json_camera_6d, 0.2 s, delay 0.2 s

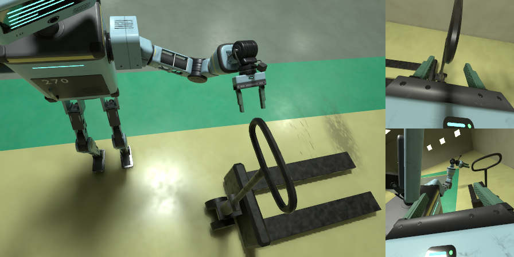R -531 -142 593, 91 -22 34, 33 89 -30, 110. L 223 -79 873, 16 98 12, -98 18 -12, 72. Camera 1906, 13 -49 -86
{"right": {"position": [-0.531, -0.142, 0.593], "rotation": [0.238, -0.391, -0.889, 0.332, 0.893, -0.304], "gripper": 0.110}, "left": {"position": [0.223, -0.079, 0.873], "rotation": [0.140, 0.099, -0.985, -0.976, 0.179, -0.121], "gripper": 0.072}}

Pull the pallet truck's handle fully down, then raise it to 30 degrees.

{"right": {"position": [-0.531, -0.142, 0.593], "rotation": [0.238, -0.391, -0.889, 0.333, 0.893, -0.304], "gripper": 0.110}, "left": {"position": [0.224, -0.067, 0.875], "rotation": [0.140, 0.099, -0.985, -0.976, 0.181, -0.121], "gripper": 0.072}}
